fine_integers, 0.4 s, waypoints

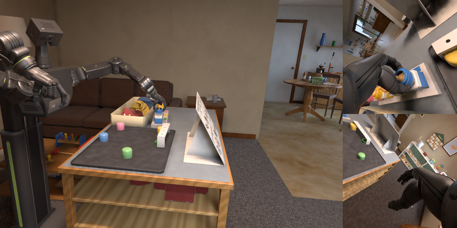R 384 -473 332, 0 0 -100, 96 29 0, 56, tips 13 5 105, 20 74 105, 5 74 105, -9 34 55, -18 33 50. L 609 316 124, -9 21 -97, -92 -38 0, 41, tips 13 -11 105, 20 -64 105, 5 -65 106, -9 -36 47, -18 -35 43. Base. Camera 839 -1154 521, -10 96 -27, 99 11 4
38403,-47331,33245,18660,25271,-47,5626,1293,479,10469,2030,7353,10540,514,7376,10524,-859,3357,5514,-1795,3278,4975,60874,31594,12391,-24935,16630,2894,4134,1299,-1057,10462,1999,-6430,10549,539,-6472,10577,-885,-3611,4675,-1826,-3494,4268,0,0,0

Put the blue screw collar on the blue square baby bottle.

38366,-47298,33278,18660,25270,-43,5642,1302,484,10470,2026,7347,10533,509,7375,10522,-865,3381,5520,-1747,3302,4970,60674,32134,11620,-25303,16882,2057,2639,1402,-3002,10157,1888,-5625,10439,532,-5374,10276,-904,-3634,4640,-1790,-3492,4271,-3,-8,-2
